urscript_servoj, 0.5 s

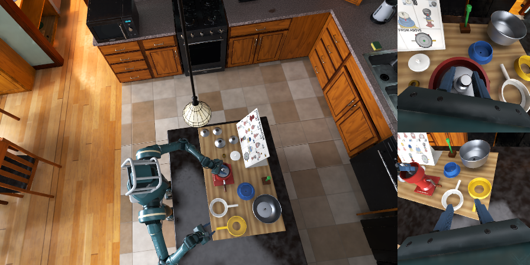R joints 11 65 23 127 -97 87 7, 422 -344 1219, 64 30 -70, 42 -91 -1, 49. L joints 56 20 -49 98 -148 80 33, 600 51 1116, 67 -25 -70, -35 -94 0, 38. Torso joints 508. Base. Camera 446 -385 2900, 0 41 -91, 99 -15 -7
servoj([0.1922, 1.1303, 0.4070, 2.2143, -1.6976, 1.5255, 0.1159]) # right
rq_move(141) # right
servoj([0.9805, 0.3495, -0.8485, 1.7084, -2.5794, 1.4048, 0.5711]) # left
rq_move(166) # left
set_torso([0.508])
set_base([0.000, 0.000, 0.0000])

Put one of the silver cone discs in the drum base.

servoj([0.1917, 1.1298, 0.4084, 2.2150, -1.6973, 1.5262, 0.1160]) # right
servoj([1.0219, 0.3586, -0.8244, 1.7579, -2.5403, 1.4809, 0.5820]) # left
rq_move(152) # left
set_base([0.000, 0.000, -0.0001])
